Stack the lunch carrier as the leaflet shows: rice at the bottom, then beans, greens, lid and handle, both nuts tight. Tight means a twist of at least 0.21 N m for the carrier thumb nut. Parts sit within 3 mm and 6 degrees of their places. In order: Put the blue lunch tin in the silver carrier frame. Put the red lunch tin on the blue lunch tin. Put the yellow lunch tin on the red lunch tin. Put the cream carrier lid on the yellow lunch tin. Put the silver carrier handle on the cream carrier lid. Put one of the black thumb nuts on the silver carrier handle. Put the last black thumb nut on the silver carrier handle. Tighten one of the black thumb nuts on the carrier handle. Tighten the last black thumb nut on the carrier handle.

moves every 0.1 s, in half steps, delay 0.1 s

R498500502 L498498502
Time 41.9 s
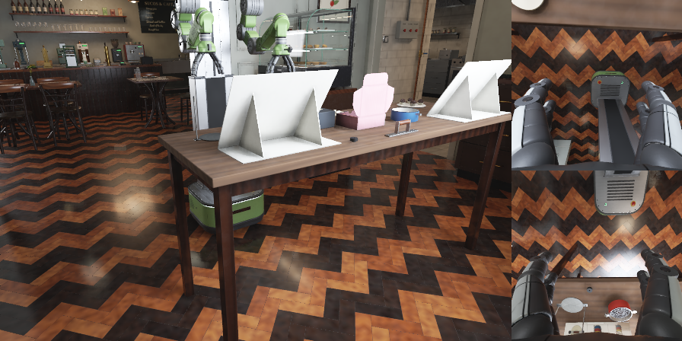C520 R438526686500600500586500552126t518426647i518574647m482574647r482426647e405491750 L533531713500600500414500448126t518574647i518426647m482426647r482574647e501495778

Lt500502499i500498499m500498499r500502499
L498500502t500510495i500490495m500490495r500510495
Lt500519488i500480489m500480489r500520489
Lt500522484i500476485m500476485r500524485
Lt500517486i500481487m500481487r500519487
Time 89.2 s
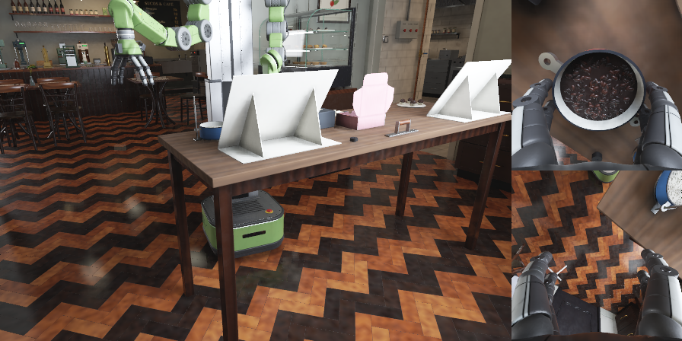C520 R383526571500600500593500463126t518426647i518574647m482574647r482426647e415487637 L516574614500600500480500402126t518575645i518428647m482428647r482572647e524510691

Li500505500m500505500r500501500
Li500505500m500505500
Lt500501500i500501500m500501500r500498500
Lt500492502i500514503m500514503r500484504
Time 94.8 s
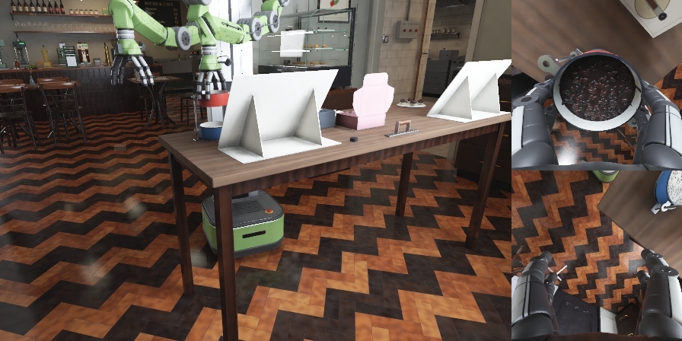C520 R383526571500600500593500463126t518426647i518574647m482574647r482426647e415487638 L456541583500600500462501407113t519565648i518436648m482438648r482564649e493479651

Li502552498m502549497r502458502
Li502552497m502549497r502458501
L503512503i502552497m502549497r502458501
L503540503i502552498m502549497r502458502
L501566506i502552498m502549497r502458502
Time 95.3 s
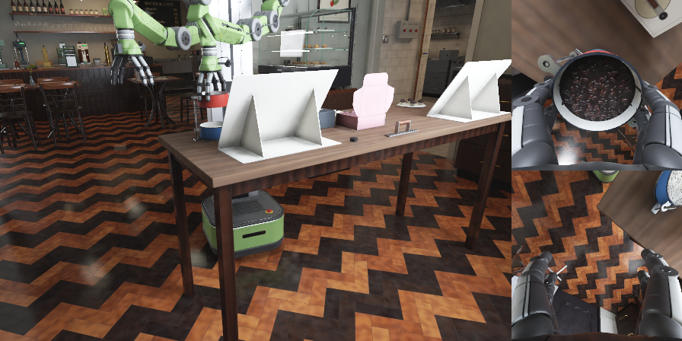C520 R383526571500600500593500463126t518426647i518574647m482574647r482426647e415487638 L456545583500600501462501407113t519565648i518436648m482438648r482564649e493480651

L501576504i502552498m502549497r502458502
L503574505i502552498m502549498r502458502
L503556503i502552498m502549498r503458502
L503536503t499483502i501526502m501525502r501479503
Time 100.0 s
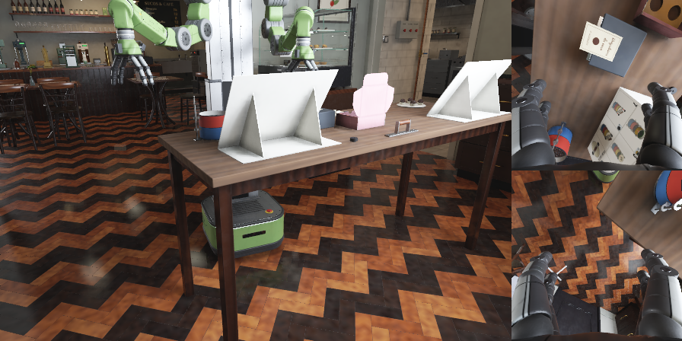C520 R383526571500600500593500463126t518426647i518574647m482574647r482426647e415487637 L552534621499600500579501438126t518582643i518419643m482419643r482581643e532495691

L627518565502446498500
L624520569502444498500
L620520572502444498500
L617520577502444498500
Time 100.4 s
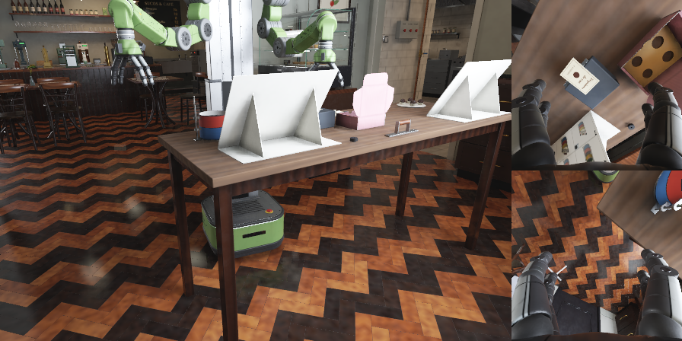C520 R383526571500600500593500463126t518426647i518574647m482574647r482426647e415487637 L580539635499600500597501477126t518581642i518419643m482419643r482581643e538499695

L613520580502444498500t500502499i500498499m500498499r500501499
L610522585500444498500i500498498m500498498r500502498
L607524589500444498500
L604524594502446498500m500499499
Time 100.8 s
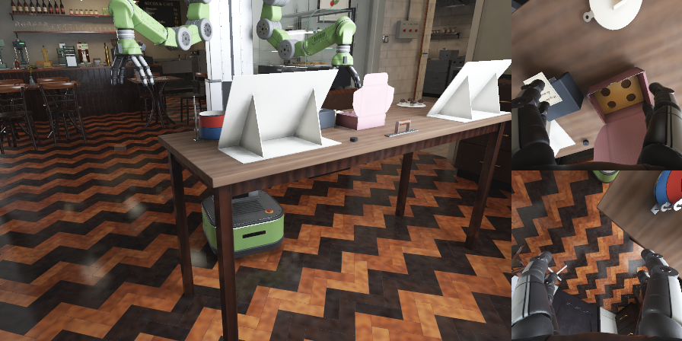C520 R383526571500600500593500463126t518426647i518574647m482574647r482426647e415487637 L603543651499600499599501516126t518583642i518417641m482417641r482583641e545501697

L601524597502446498500t500502499i500498499m500498499r500502499
L597524600502448498500t500503497i500497498m500497498r500503498
L592524603502448498500t500502498
L587526608502450498500
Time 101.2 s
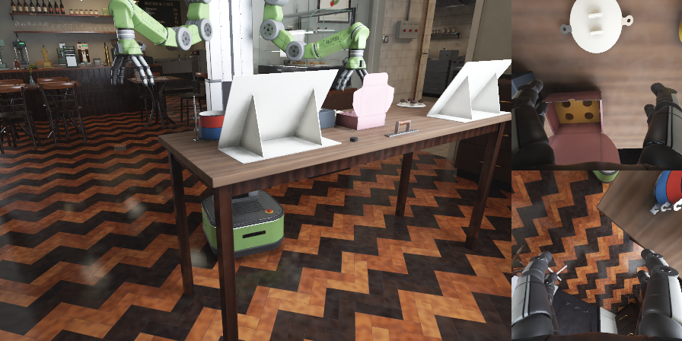C520 R384526571500600500593500463126t518426647i518574647m482574647r482426647e415487637 L623548670499600500586501551126t518586639i518415640m482415640r482585639e555503699

L583526611500450498500
L580528614500454498500
L576526614502456498500
L573528617502458498500
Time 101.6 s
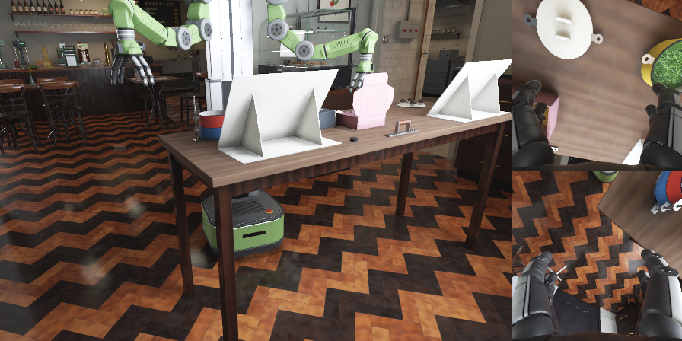C520 R384526571500600500593500463126t518426647i518574647m482574647r482426647e415487637 L640554691499600499565501576126t518586639i518414639m482414639r482586639e565502705

L569526618502458498500
L567528621502460498500
L566526615502464498500
L556522598502474498500
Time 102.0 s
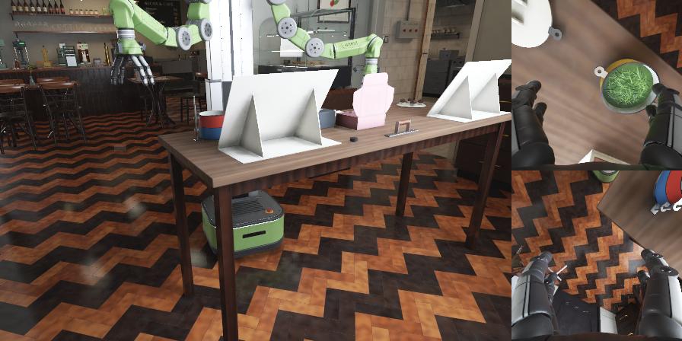C520 R384526571500600500593500463126t518426647i518574647m482574647r482426647e415487637 L655560715499600500542501591126t518586639i518414639m482414639r482586639e578497713

L543514575502486498500
L521508542500494498500
hold
hold
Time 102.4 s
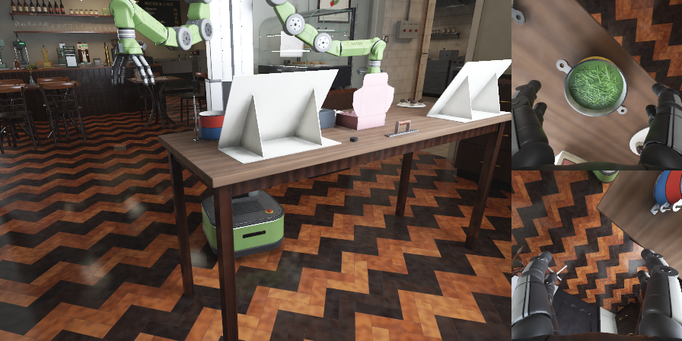C520 R384526571500600500593500463126t518426647i518574647m482574647r482426647e415487637 L661562724499600499536501593126t518586639i518414639m482414639r482586639e585493717

hold
hold
hold
hold
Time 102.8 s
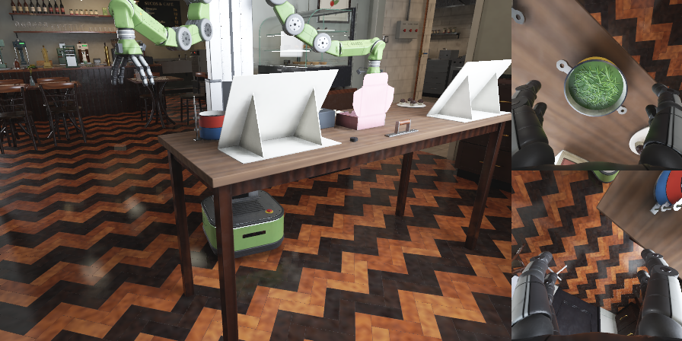C520 R384526571500600500593500463126t518426647i518574647m482574647r482426647e415487637 L661562724500600500536500593126t518586639i518414639m482414639r482586639e584493717

L496500501
hold
hold
hold
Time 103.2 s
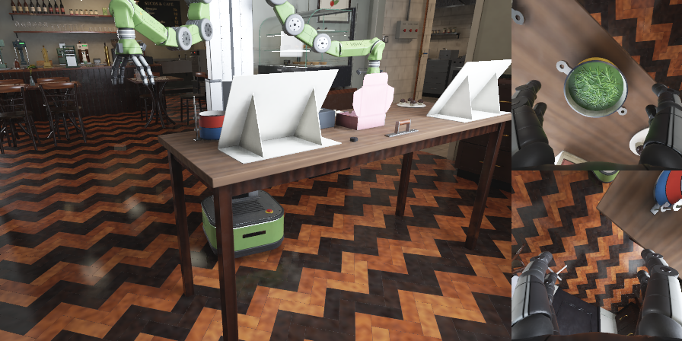C520 R384526571500600500593500463126t518426647i518574647m482574647r482426647e415487637 L660562724500600500536500593126t518586639i518414639m482414639r482586639e584494717

L507510494500502500500
L514526489500506500500
L512542491
L505550497t500496502i500502501m500502501r500498501
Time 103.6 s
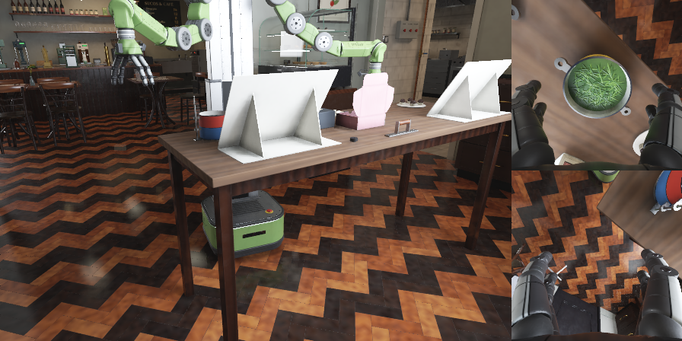C520 R384526571500600500593500463126t518426647i518574647m482574647r482426647e415487637 L662566723500600500538500592126t518586639i518414639m482414639r482586639e586492717

L500546500t500495503i500504503m500504503r500496503
L498534500t500496503
L498516500i500503503m500503503r500497503
Lt500495502i500510504m500509504r500491504
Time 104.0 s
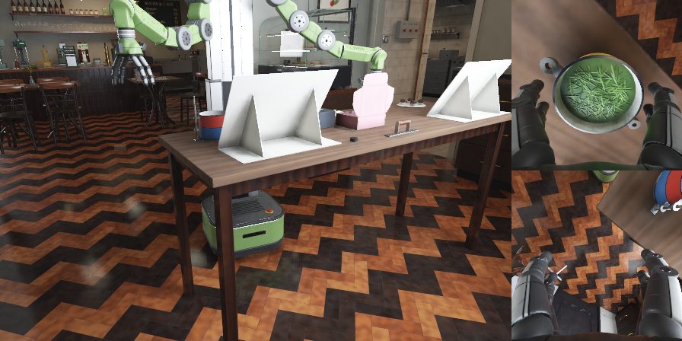C520 R384526571500600500593500463126t518426647i518574647m482574647r482426647e415487637 L663575722500600500538500592126t518581642i518417642m482418642r482583642e589491717

Lt501500500i500502501m500501501r500498501
Lt500501500
Lt500501500i500499500m500501501r500500501
L498500502t500496502i500503502m500506503r500497502
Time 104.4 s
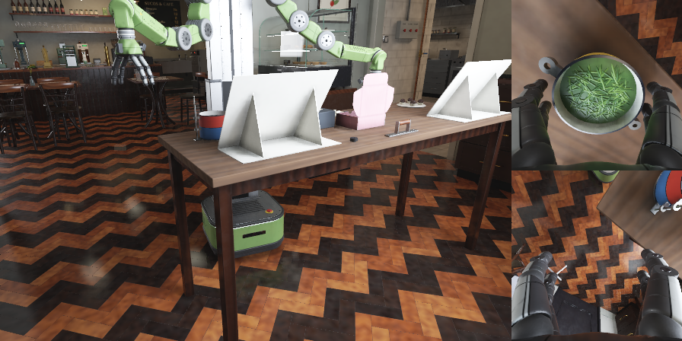C520 R384526571500600500593500463126t518426647i518574647m482574647r482426647e415487637 L663575722500600500538500592126t518580643i518420643m482420643r482580643e589491717

Lt500493503i500507503m500509503r500493503
L498500502t500488503i500511503m500512502r500489503
Li500510502m500507501r500489502
Lm500505500r500494500
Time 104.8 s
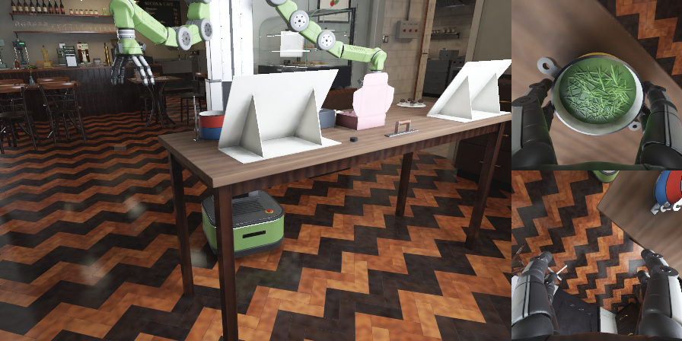C520 R384526571500600500593500463126t518426647i518574647m482574647r482426647e415487637 L663575722500600500538500592125t518570646i518429646m482431647r482571647e589491717

Lt500498500i500505500m500505500r500501500
Li500504500r500502500
Lt500496500i500504500m500501500
Lt500495502i500508502m500509502r500489503
L498498500t500482504i500527503m500529503r500469504
Lt500469503i500546500m500547499r500452501
L498500500t500466502i500551498m500552497r500450499
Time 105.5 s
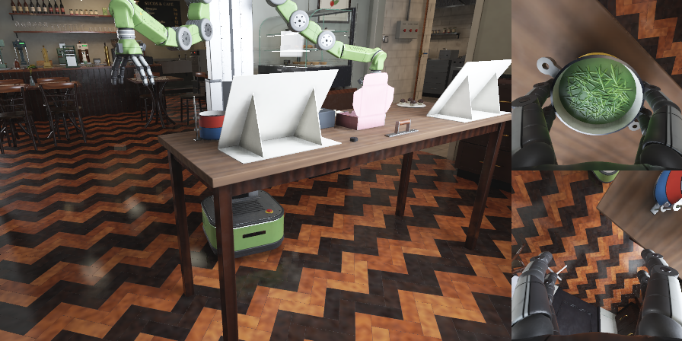C520 R384526571500600500593500463126t518426647i518574647m482574647r482426647e415487637 L663575722500600500539500592112t519565647i518437647m482437647r482565647e589491717

Li500550497
Li500551497m500552496
L498502500
L498498498500502500500
L494474493500508500500
L488444484500514500500
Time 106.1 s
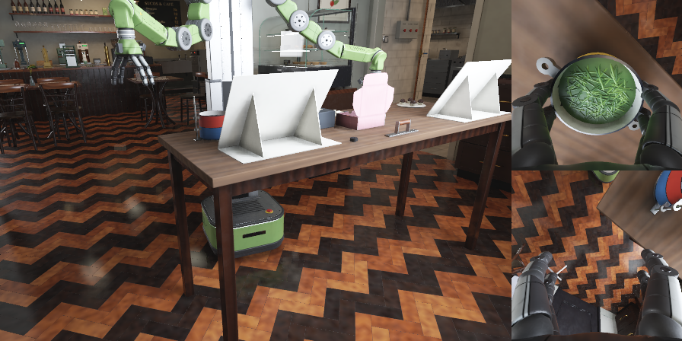C520 R384526571500600500593500463126t518426647i518574647m482574647r482426647e415487637 L662574722499600500541500591111t519564648i518437647m482437647r482564647e588491716

L475420460500526498500
L457414432500536500500
L441424408500540500500
L434436396500538500500
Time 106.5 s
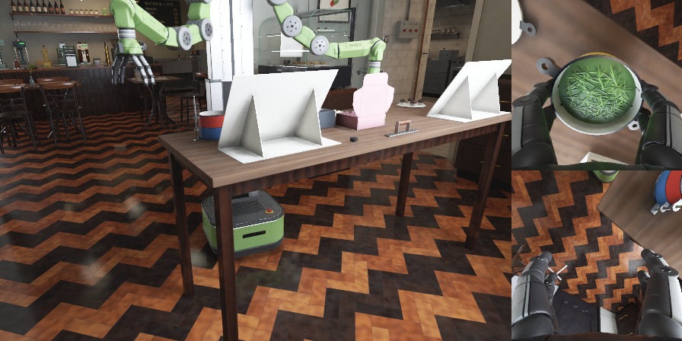C520 R384526571500600500593500463126t518426647i518574647m482574647r482426647e415487637 L655559710501600500560500580111t520564648i518437647m482437647r482564647e577498711

L431452390500534502500
L433458388500534502500
L431462388498538502500
L429464389498542502500
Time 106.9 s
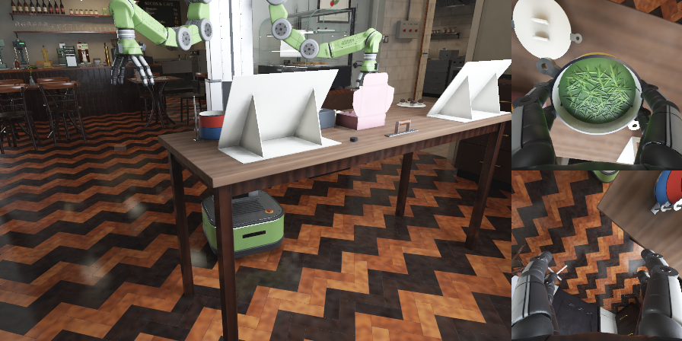C520 R384526571500600500593500463126t518426647i518574647m482574647r482426647e415487637 L641551687501600501578499563111t520564648i518437647m482437647r482564647e566501703

L425464389498546502500
L421464392498550500500
L416466395498552500500
L410468399498552502500
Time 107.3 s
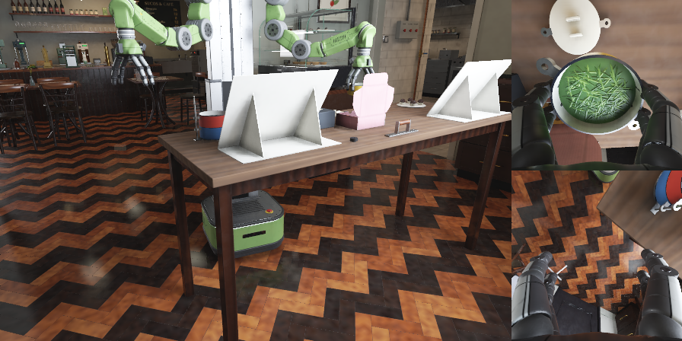C520 R384526571500600500593500463126t518426647i518574647m482574647r482426647e415487637 L627545668501600500593499537111t520564648i518437647m482437647r482564647e559501699

L405468404498552502500t498468501i501551497m501551496r501452499
L400468409498552502500i501551497m501551496r501452499
L396470416498552500500i501551497m501551496r501453499
L400472424498548500500t498468502i501551497m501551497r501453499
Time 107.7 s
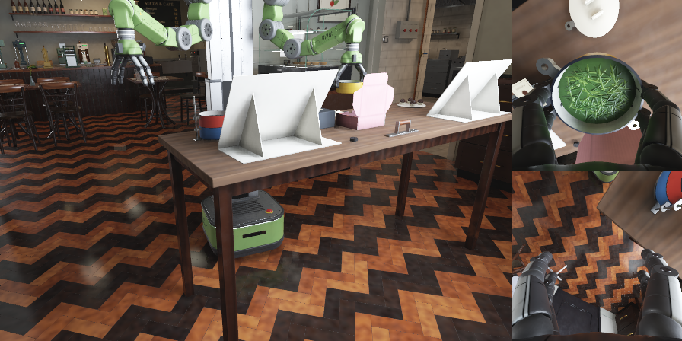C520 R384526571500600500593500463126t518426647i518574647m482574647r482426647e415487637 L604539647501600500600499497111t520564647i518437647m482437647r482564647e547499694

L432480451498532502500i501551497m501551496r502453499
Re500502498 Li502551497m502552496r502453499e491480498
Li502551497m502551497r502453499
Li502551497m502551497r502453499
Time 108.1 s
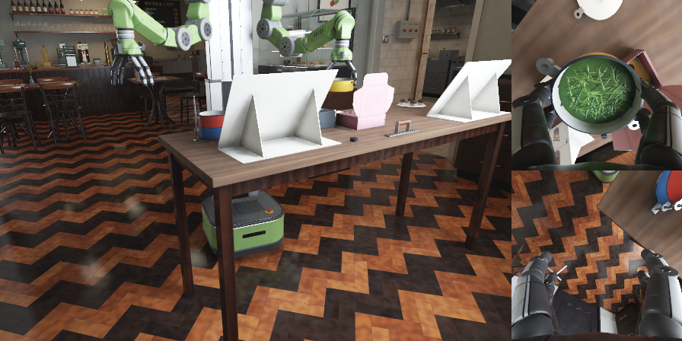C520 R383526571500600500593500463126t518426647i518574647m482574647r482426647e415487637 L595537641500600500599500483111t520564647i518437647m482437647r482564647e544497694

Li502551497m502551496r502453499
Li502551497m502552496r502453499
Li502551497m502552496r502453499
Li502551497m502551496r502453499
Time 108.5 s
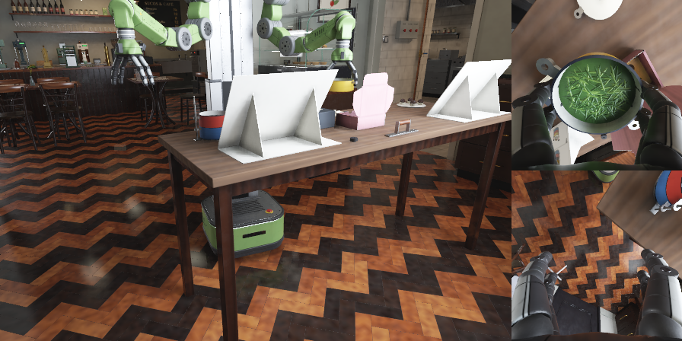C520 R384526571500600500593500463126t518426647i518574647m482574647r482426647e415487637 L596537641500600500599500483111t520564647i518437647m482437647r482564647e544496694

Li502551497m502551496r502453499
L500496502i502551497m502552496r502453499
Lt497468502i502551497m502552496r502453499
Li502551497m502552496r502453499
Li502551497m502552496r502453499
L477492487500510500500i502551497m502552496r502453499
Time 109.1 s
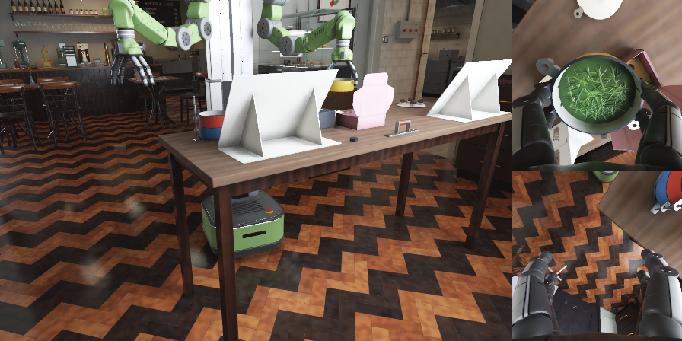C520 R384526571500600500593500463126t518426647i518574647m482574647r482426647e415487637 L596537641500600500599500483111t519564647i518437647m482437647r482564647e544496694

L432482460500530500500i502551497m502552496r503453499
L397476439500544498500i503551497m502552496r503453499
L381476434500548500500i503551497m503552496r503453499
L378476438500548500500i503551497m503552496r503453499
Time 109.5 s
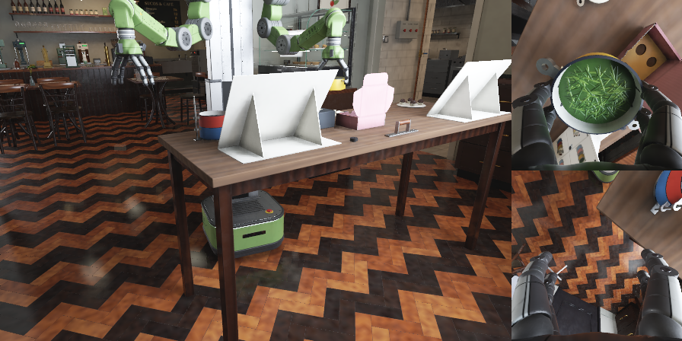C520 R384526571500600500593500463126t518426647i518574647m482574647r482426647e415487637 L578533631501600500591499459111t519564647i518437647m482437647r482564647e538494693

L377476441500546502500i503551497m503552496r503453499
L378478447498546502500i503551497m503552496r503453499
L376478449498546502500i503552497m503552496r503453499
L377480451498548502500i503552497m503552496r503453499
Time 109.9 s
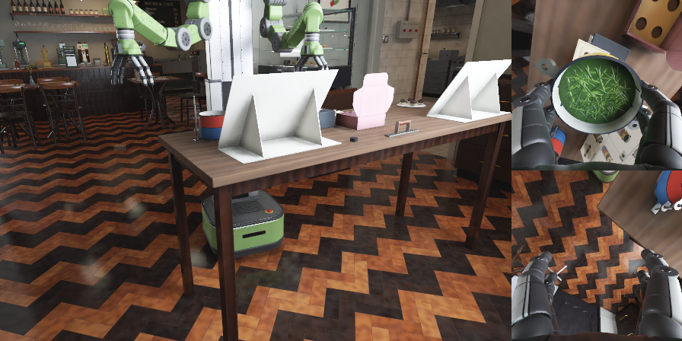C520 R383526571500600500593500463126t518426647i518574647m482574647r482426647e415487637 L553529619501600500573500431111t519564647i518437647m482437647r482564647e532491690

L376478449498548502500i503552497m503552496r503453499
L374478449500548502500i503552497m503552496r503453499
L373478452500546502500i503552497m503552496r503453499
L373478452498546502500i503552497m503552496r503453499
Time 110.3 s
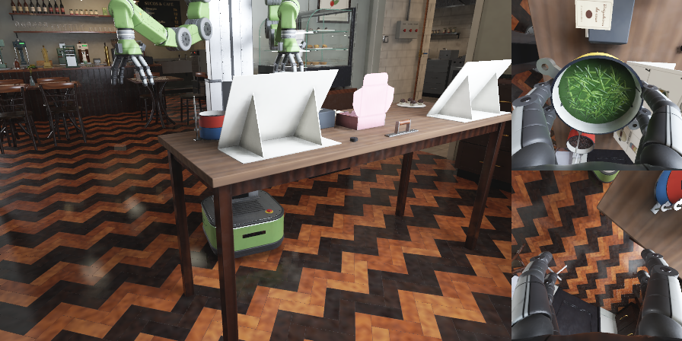C520 R383526571500600500593500463126t518426647i518574647m482574647r482426647e415487637 L527526609501600501546500411111t519564647i518437647m482437647r482564647e526488682

L375478451498546502500i503552497m503552496r503453499
L375478451498544502500i503552497m503552496r503453499
L377476451498544502500i503552497m503552496r503453499
L377478451498540502500i503552497m503552496r503453499
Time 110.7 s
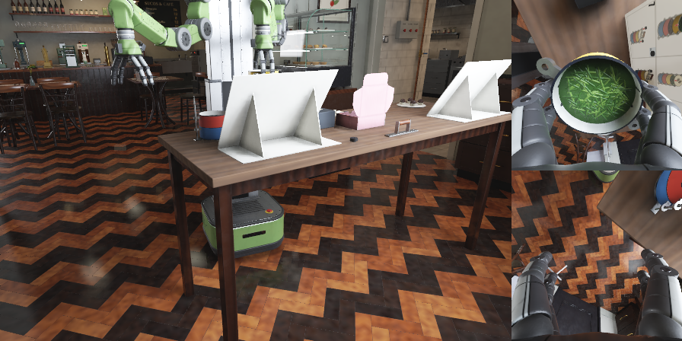C520 R383526571500600500593500463126t518426647i518574647m482574647r482426647e415487637 L501522599501600501516501401111t519564647i518437647m482437647r482564647e517483671

L375478451497536503500i503552497m503552496r503453499
L375484451497534503500i503552496m503552496r503453499
L375490451497536503500i503552496m503552496r503453499
L382504454498538502500i503552497m503552496r503453499
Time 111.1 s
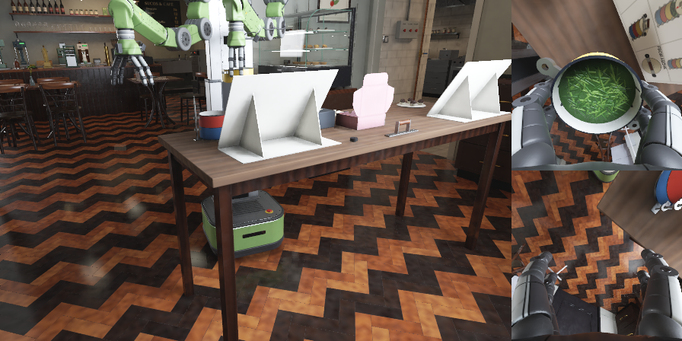C520 R383526570500600500593500463126t518426647i518574647m482574647r482426647e415487637 L479520591501600501494501400111t519564647i518437647m482437647r482564647e508478661

L395518459497540503500i503552497m503552496r503453499
L422532470497536503500i503552497m503552496r503453499
L453540483497526503500i503552496m503552496r503453499
L482534494497516503500i503552496m503552496r503453499
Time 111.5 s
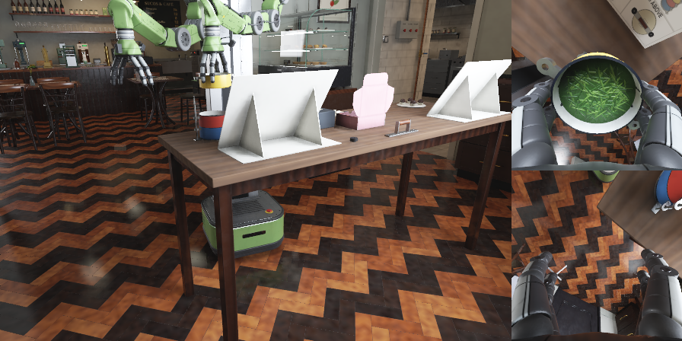C520 R383526570500600500593500463126t518426647i518574647m482574647r482426647e415487637 L458527583501600501466502406111t519564647i518437647m482437647r482564647e494472650

L496518501i503552497m503552496r503453499
L500504502i503552497m503552496r503453499
L501500504498502500500i503552497m503552496r503453499
L500500502i503552497m503552496r503454499
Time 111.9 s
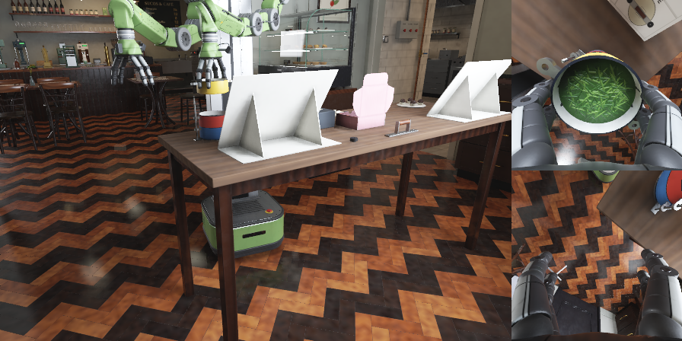C520 R384526571500600500593500463126t518426647i518574647m482574647r482426647e415487637 L457530582500600500463500407111t519564647i518437647m482437647r482564647e494474651

Li503552497m503552496r503454499
Li503552496m503552496r503454499
Li503552496m503552496r504454499
Li503552497m503552496r504454499
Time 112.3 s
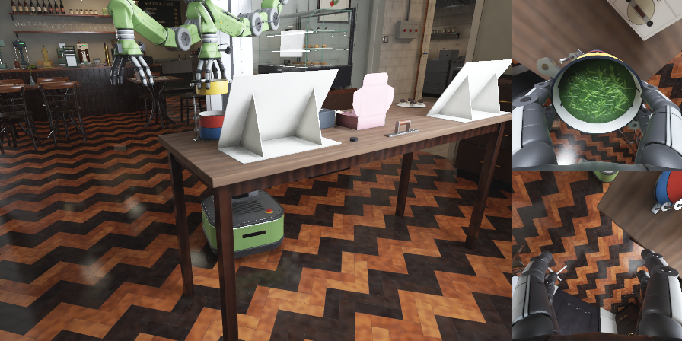C520 R383526570500600500593500463126t518426647i518574647m482574647r482426647e415487637 L457530582500600500462500407111t519564647i518437647m482437647r482564647e494474651

Li503552497m503552496r504454499
L503494505i503552497m503552496r504454499
L504494507i504552496m503552496r504454499
Li504552496m504552496r504454499
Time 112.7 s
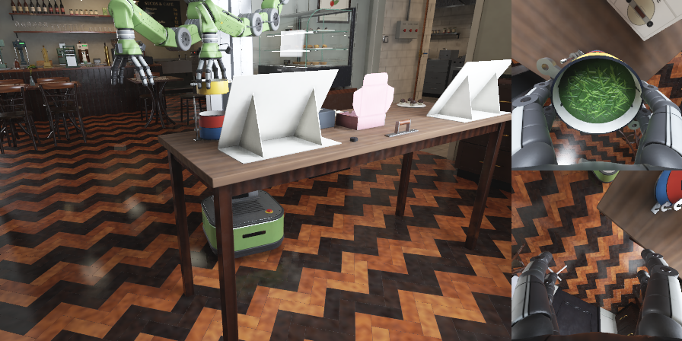C520 R383526571500600500593500463126t518426647i518574647m482574647r482426647e415487637 L457530582500600500462500407111t519564647i518437647m482437647r482564647e494474651

L503496503i504552497m504552496r504454499
Lt498469502i504552497m504552496r504454499
Li504552496m504552496r504454499
L501498504i504552496m504552496r504454499
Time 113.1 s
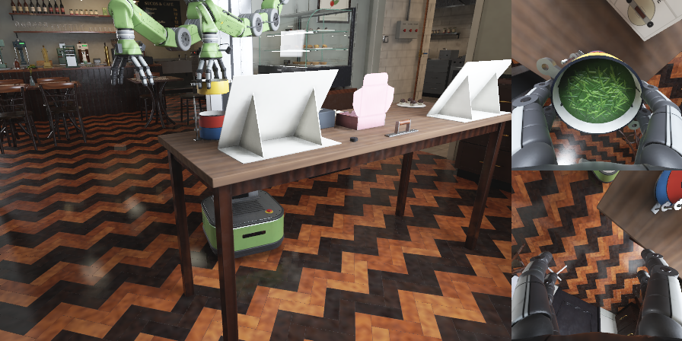C520 R383526570500600500593500463126t518426647i518574647m482574647r482426647e415487637 L458530582500600500462500407111t519564647i518437647m482437647r482564647e494474651

L499514504i504552496m504552496r504454499
L497530505i504552496m504552496r504454499
L499540506i504552496m504552496r504454499
L501538504i504552496m504552496r504454499
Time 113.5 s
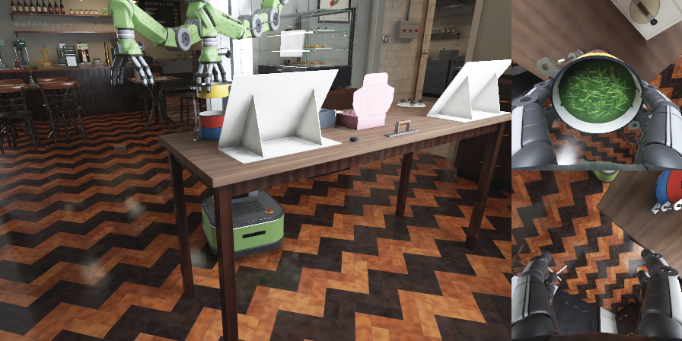C520 R383526571500600500593500463126t518426647i518574647m482574647r482426647e415487637 L457536582500600500462500407111t519564647i518437647m482437647r482564647e494476651

L503528503i504552496m504552496r504454499
L503516503i504552496m504552496r504454499
L503508503i504552496m504552496r504454499
L501506504i504552496m504552496r504454499
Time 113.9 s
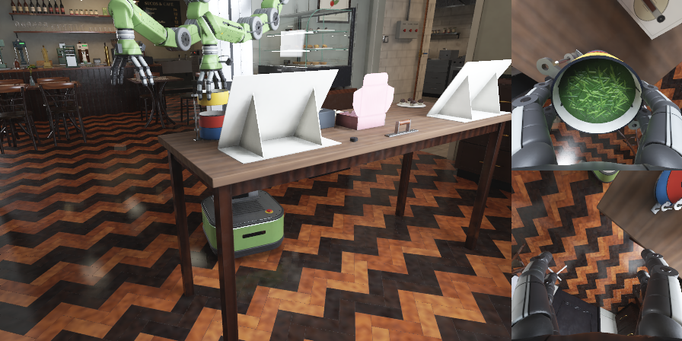C520 R383526570500600500593500463126t518426647i518574647m482574647r482426647e415487637 L457541582500600500462500407111t519564647i518437647m482437647r482564647e494477651

L501502504i504552496m504552496r504454499
Li504552496m504552496r504454499
Li504552496m504552496r504454499
Li504552496m504552496r504454499
L503500503i504552496m504552496r504454499
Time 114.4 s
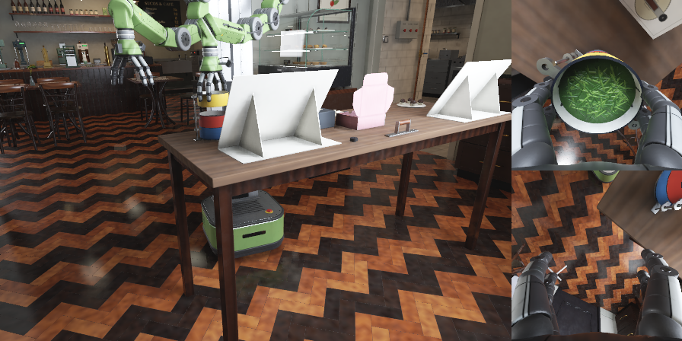C520 R383526571500600500593500463126t518426647i518574647m482574647r482426647e415487637 L457542582500600500462500407111t519564647i518437647m482437647r482564647e494478651

L503520503i504553496m504552496r504454499
L501540504i504553496m504552496r504454499
L501542504500498500500i504552496m504552496r504454499
L501534504t498476502i503540500m503540500r503465502
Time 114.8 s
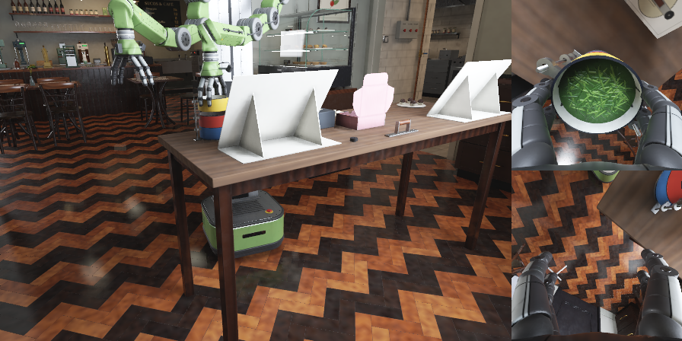C520 R383526571500600500593500463126t518426647i518574647m482574647r482426647e415487637 L457549582500600500463500407111t519564647i518437647m482437647r482564647e494479651

L503516503t499492501i501514502m501514502r501488502
Lt500501500i500499500m500499500r500501500
Lt500501500i500499500m500499500
Lt500501501i500498501m500498501r500501501
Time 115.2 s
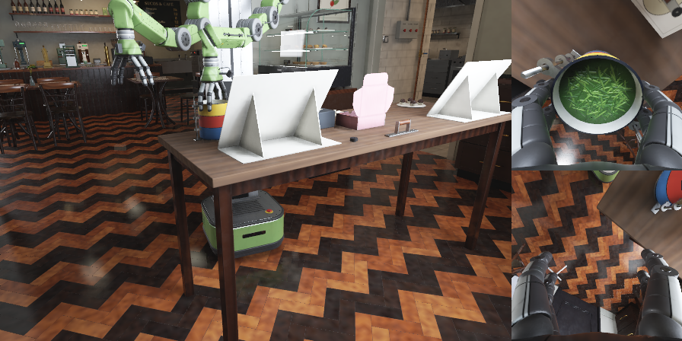C520 R383526571500600500593500463126t518426647i518574647m482574647r482426647e415487637 L457551582500600500463500407118t519567647i518434647m482434647r482568647e494479650

Lt500501501i500498501m500498501r500501501
Lt500504500i500496500m500496500r500503500
Lr500504500
Lt499503499i500497499m500497499r500505499
Lt499500500
Lt500502500i500496500m500496500r500503500
Lt500507498i500492498m500492498r500506497
L501496504r500503498
Lt500504498i500496498
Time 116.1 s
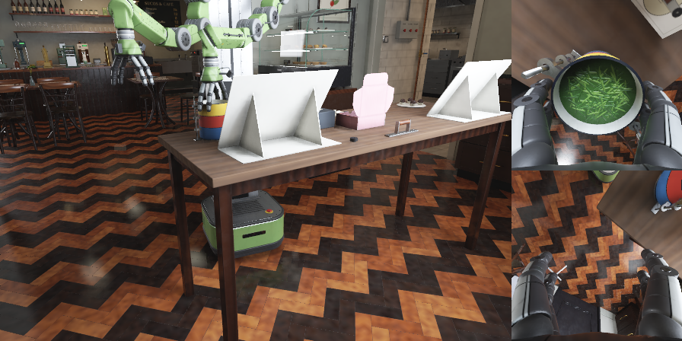C520 R383526571500600500593500463126t518426647i518574647m482574647r482426647e415487637 L457551582500600500463500407126t518576646i518425646m482424646r482577645e494479651

hold
hold
hold
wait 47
L503466503
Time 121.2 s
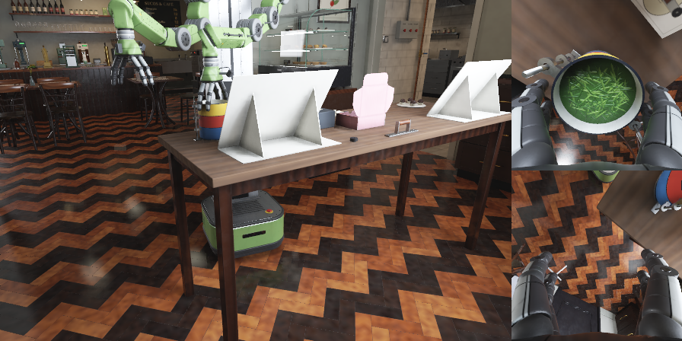C520 R383526571500600500593500463126t518426647i518574647m482574647r482426647e415487637 L457551583500600500463500407126t518578644i518422644m482422645r482578644e494479651

L503434503
L503416503
L508424507500496500500t500498501i500502501m500502501r500498501
L528440508500476500500
